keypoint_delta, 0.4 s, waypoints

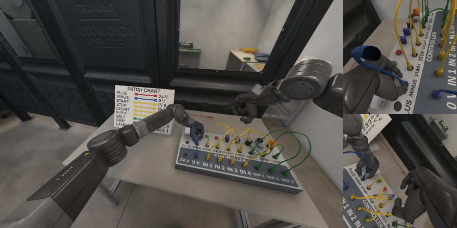R 270 294 356, 0 100 0, -22 0 98, 12, tips 17 28 107, 18 66 107, 6 44 74, -10 40 66, -22 39 60. L 144 497 417, 14 95 -28, -89 0 -46, 10, tips 15 -29 124, 15 -64 126, 6 -43 74, -10 -39 64, -21 -38 58. Base. Head 0 34. Camera 1387, 0 61 80, 100 0 0

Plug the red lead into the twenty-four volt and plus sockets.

R500500499501499496499499505i500500500m500500500r500500500l500500500 L461380518505499498510499507t500502500i500498499m500500500r500499501l500500501 B500500500 E500500
